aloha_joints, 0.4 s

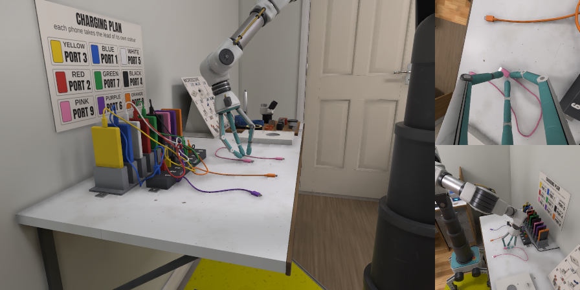R joints 76 48 -122 94 94 -60 52, 409 -308 28, -34 5 -94, 93 -15 -34, 17, tips 0 -18 199, 11 6 200, -12 6 200. Torso joints 514. Base. Camera 214 562 286, 30 -92 -25, -95 -30 -2
[1.328, 0.845, -2.134, 1.645, 1.647, -1.041, 0.902, 0.10, 0.000, -0.018, 0.199, 0.011, 0.006, 0.200, -0.012, 0.006, 0.200, 0.514, 0.000, 0.000, 0.000]

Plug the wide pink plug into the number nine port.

[1.319, 0.826, -2.153, 1.618, 1.660, -1.014, 0.897, 0.10, 0.000, -0.018, 0.200, 0.011, 0.006, 0.200, -0.012, 0.007, 0.200, 0.514, 0.000, 0.000, 0.000]
